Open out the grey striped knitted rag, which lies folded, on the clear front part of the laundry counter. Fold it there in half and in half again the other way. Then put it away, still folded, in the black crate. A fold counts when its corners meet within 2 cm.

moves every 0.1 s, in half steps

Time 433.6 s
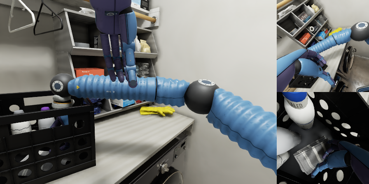C514 R415583368436570469567571520089t515508644i526646625m506577642r489577637e556529363 L495510320516599499526495403058t515495644i523423642m506422642r489422637e376490283

R497502510507500504500
R495498512509500505500
R495496512507500504500
R498496509507500504500
R498498506506500502500
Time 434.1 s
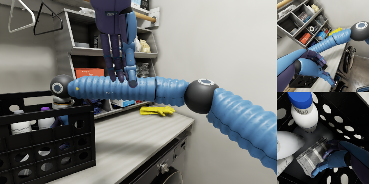C514 R414584371434570474565571525089t515508644i526646625m506577642r489577637e556529362 L495510320516599499526495403058t515495644i523423642m506422642r489422637e376490283

R502496501
hold
hold
hold
R503484497i497461518m500497500r500497500
R503470497i497457518
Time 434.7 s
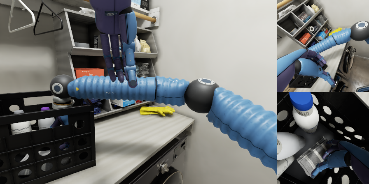C514 R414583372433570475565571526084t515508644i525638630m506577642r489577637e556528362 L495510320516599499526495404058t515495644i523423642m506422642r489422637e376490283

R503464497i498462512
R501464496500498503500i500484502
R495464493498494506500i500490500
R489462491497492510500i500490500
R487460487494490513500i500489500
